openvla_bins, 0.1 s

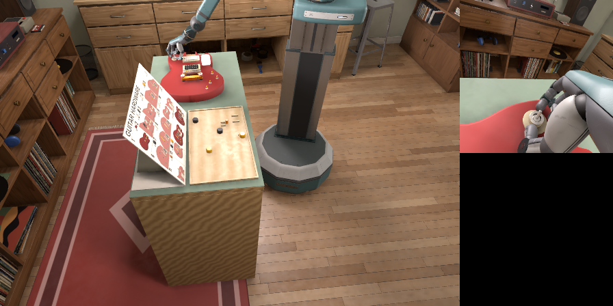R -301 -508 1645, -19 87 46, -84 -38 39, 15, tips 17 26 107, 17 67 109, 6 44 63. Base. Camera 1728, -2 -69 -72

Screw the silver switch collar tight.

128 127 128 146 115 104 41 128 128 128 128 128 128 128 128 128 128 128 128
